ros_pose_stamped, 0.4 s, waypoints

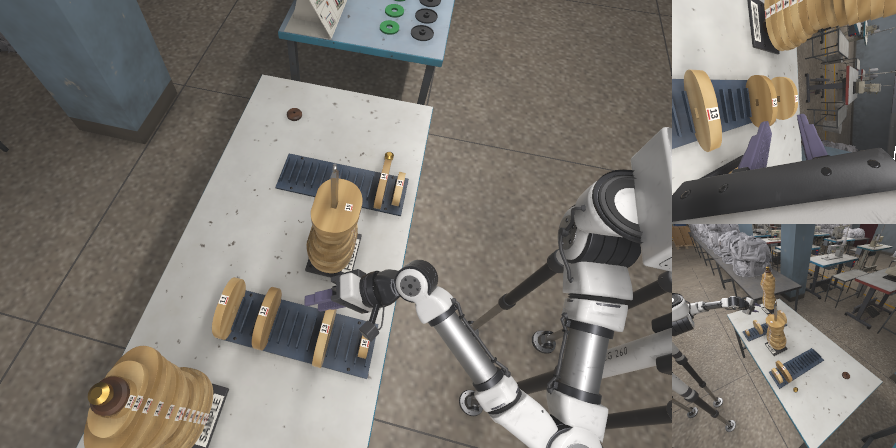R 706 186 247, 79 21 -57, 55 15 82, 35. Base. Camera 609 428 1057, 11 -47 -88, -97 -25 1
pose: {position: {x: 0.7060, y: 0.1862, z: 0.2470}, orientation: {x: 0.539, y: 0.705, z: 0.365, w: 0.283}}
gripper: {position: 0.0355}
base: {forward: 0.0000, left: 0.0000, turn_left: 0.000}

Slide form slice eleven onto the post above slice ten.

pose: {position: {x: 0.7056, y: 0.1861, z: 0.2479}, orientation: {x: 0.539, y: 0.704, z: 0.366, w: 0.283}}
base: {forward: 0.0240, left: 0.0297, turn_left: 0.000}
